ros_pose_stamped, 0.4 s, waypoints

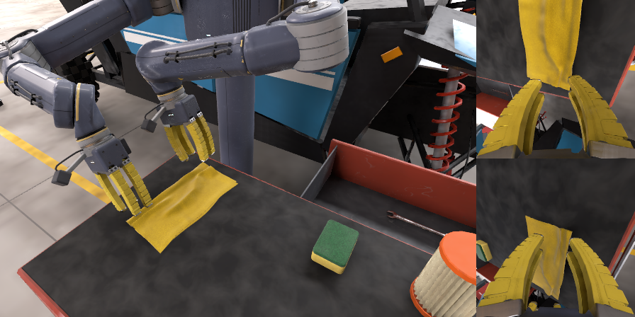R 636 -122 949, 21 38 -90, -43 -79 -43, 46. L 459 -26 964, 14 32 -94, -31 -89 -35, 46. Camera 1037 175 1429, -77 -13 -62, -15 99 -1
right_pose: {position: {x: 0.6359, y: -0.1223, z: 0.9488}, orientation: {x: -0.945, y: 0.241, z: -0.055, w: 0.215}}
right_gripper: {position: 0.0458}
left_pose: {position: {x: 0.4588, y: -0.0256, z: 0.9642}, orientation: {x: -0.970, y: 0.166, z: -0.045, w: 0.171}}
left_gripper: {position: 0.0461}

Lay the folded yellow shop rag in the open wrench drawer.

right_pose: {position: {x: 0.6411, y: -0.1431, z: 0.9836}, orientation: {x: -0.955, y: 0.244, z: -0.043, w: 0.166}}
right_gripper: {position: 0.0443}
left_pose: {position: {x: 0.4665, y: -0.0153, z: 0.9764}, orientation: {x: -0.997, y: -0.047, z: -0.012, w: 0.055}}
left_gripper: {position: 0.0447}
